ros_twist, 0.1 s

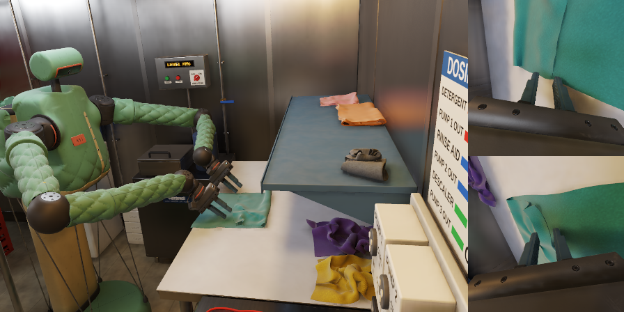R 834 -104 932, 73 16 -67, -65 -15 -74, 26. L 811 122 932, 74 -4 -67, -67 4 -74, 26. Base. Camera 1308 -1340 1646, -30 89 -34, 95 30 -8

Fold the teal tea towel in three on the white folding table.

right_twist: {linear: {x: -0.038, y: -0.042, z: 0.056}, angular: {x: -0.02, y: 0.12, z: 0.00}}
right_gripper: {position: 0.036}
left_twist: {linear: {x: -0.042, y: 0.003, z: 0.054}, angular: {x: -0.03, y: 0.11, z: -0.01}}
left_gripper: {position: 0.036}
cmd_vel: {linear: {x: 0.000, y: 0.000}, angular: {z: 0.00}}
